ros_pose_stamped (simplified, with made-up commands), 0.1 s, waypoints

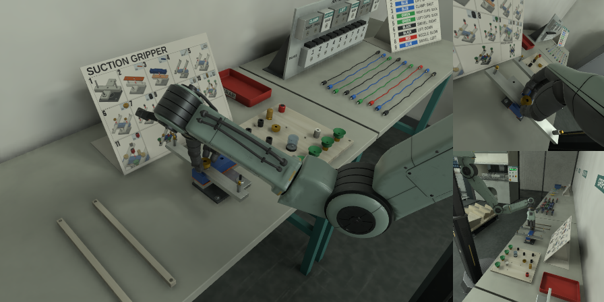R 387 -486 106, -2 -5 -100, -77 -63 5, 28, tips 18 33 149, 31 81 150, 8 79 150, -14 51 68. Base. Camera 611 142 669, -32 -71 -62, -93 36 6
pose: {position: {x: 0.3874, y: -0.4861, z: 0.1065}, orientation: {x: 0.904, y: -0.428, z: 0.000, w: 0.026}}
gripper: {position: 0.0280}
thumb: {thumb_x: 0.0182, thumb_y: 0.0327, thumb_z: 0.1491}
index: {index_x: 0.0313, index_y: 0.0809, index_z: 0.1503}
middle: {middle_x: 0.0076, middle_y: 0.0788, middle_z: 0.1496}
ring: {ring_x: -0.0142, ring_y: 0.0508, ring_z: 0.0675}
base: {forward: 0.0000, left: 0.0000, turn_left: 0.000}

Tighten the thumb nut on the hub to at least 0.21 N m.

pose: {position: {x: 0.3867, y: -0.4857, z: 0.1060}, orientation: {x: 0.904, y: -0.427, z: 0.000, w: 0.026}}
gripper: {position: 0.0347}
thumb: {thumb_x: 0.0193, thumb_y: 0.0288, thumb_z: 0.1486}
index: {index_x: 0.0313, index_y: 0.0829, index_z: 0.1503}
middle: {middle_x: 0.0076, middle_y: 0.0834, middle_z: 0.1496}
ring: {ring_x: -0.0137, ring_y: 0.0484, ring_z: 0.0734}
base: {forward: 0.0001, left: 0.0000, turn_left: -0.001}
